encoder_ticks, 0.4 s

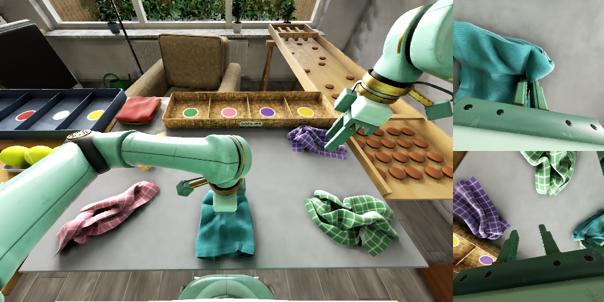R joints 107 61 -74 118 144 -124 39, 468 -260 933, 0 10 -100, -89 45 4, 40. L joints 86 13 -84 121 117 -126 60, 367 2 790, 1 0 -100, 100 1 1, 8. Torso joints 181. Base. Head 0 52. Camera 216 0 1205, 62 0 -78, 0 -100 0
3261,2741,1206,3392,3685,642,2487,40,3025,2199,1091,3426,3381,617,2729,8,181,0,0,2048,2047,2635

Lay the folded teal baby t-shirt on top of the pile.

3265,2741,1206,3392,3689,640,2489,40,3020,2196,1091,3432,3388,605,2743,5,179,0,0,2048,2046,2635
